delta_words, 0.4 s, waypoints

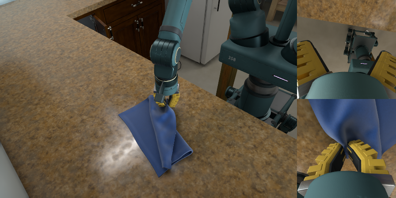R 18 521 492, 0 100 0, -99 0 12, 2. L 395 322 309, 0 100 0, -69 0 72, 87. Camera 550, -6 71 70, 100 9 0

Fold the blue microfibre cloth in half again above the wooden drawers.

R left 42 up 57 near 9 ccw 16 L right 0 open 1
